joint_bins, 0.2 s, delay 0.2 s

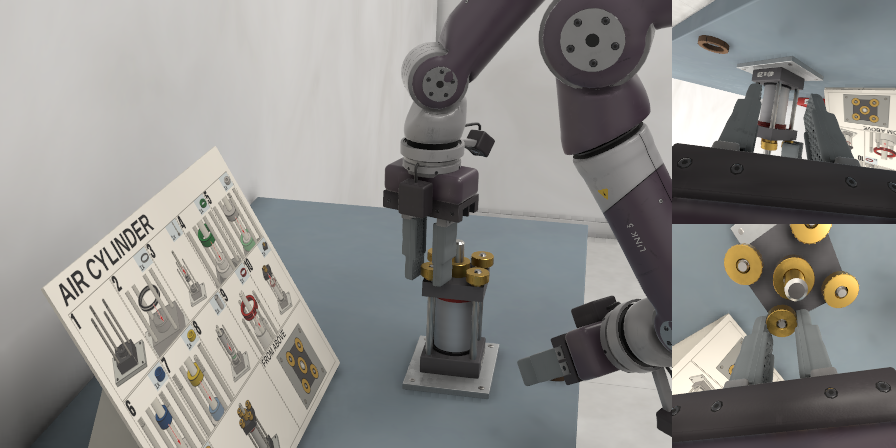R joints -26 56 23 60 0 41 -52, 506 31 141, -1 -1 -100, -98 19 1, 25. L joints 4 52 64 95 -32 -80 -20, 350 90 80, 66 -48 -58, 59 81 0, 42. Torso joints 889. Base. Camera 173 1162 633, 34 -87 -35, -93 -37 1

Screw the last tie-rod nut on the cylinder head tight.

130 130 127 126 128 130 218 1 128 128 128 128 128 128 128 114 128 128 128 128
